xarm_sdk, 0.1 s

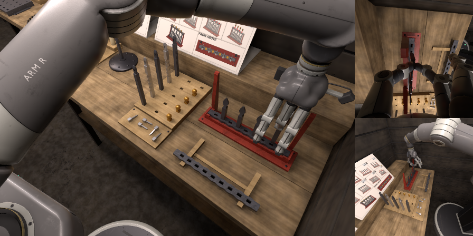R 622 -363 164, -7 1 -100, -98 19 7, 0, tips 0 -12 175, 30 94 177, 0 10 177, -30 96 176. Base. Camera 170 -303 668, 52 33 -79, 47 -88 -6
arm.set_servo_cartesian([622.0, -362.9, 163.6, 175.8, -0.2, -100.9])
arm.set_gripper_position(0)
arm.move_thumb(0.0, -12.0, 174.8)
arm.move_index(30.3, 94.4, 176.6)
arm.move_middle(0.0, 10.2, 177.3)
arm.move_ring(-30.3, 95.8, 175.6)
base.move(0.0, 0.0, 0.0)

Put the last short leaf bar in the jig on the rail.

arm.set_servo_cartesian([622.2, -362.0, 159.4, 175.8, -0.2, -100.9])
arm.move_thumb(0.0, 9.0, 163.2)
arm.move_index(30.3, 94.1, 176.8)
arm.move_middle(0.0, -23.6, 157.3)
arm.move_ring(-30.3, 95.4, 175.8)
base.move(0.1, 0.0, 0.0)
